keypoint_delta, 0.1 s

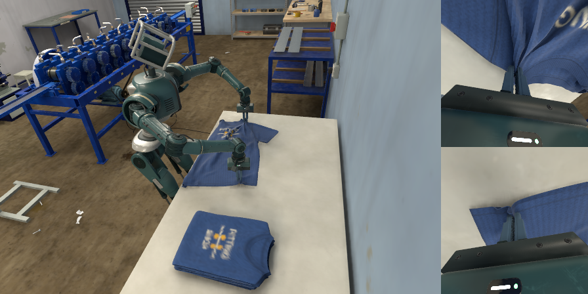R 28 992 1104, -1 100 0, -100 -1 5, 4. L 103 993 1686, 1 100 -1, -99 1 10, 6. Base. Camera 1817, -4 58 81, 100 7 0

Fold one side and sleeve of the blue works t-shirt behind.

R498478500497500500506500499 L499478501497500499506500498 B500500500
